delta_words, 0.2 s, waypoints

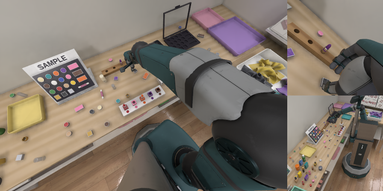R -76 495 375, -1 100 0, -45 0 89, 30, tips 15 25 124, 21 70 125, 4 69 125. Base. Head 52 69. Camera 606, 0 93 36, 100 0 0

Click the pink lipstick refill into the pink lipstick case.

R right 6 down 3 away 46 cw 2 close 1t500500499i500499501m500500500
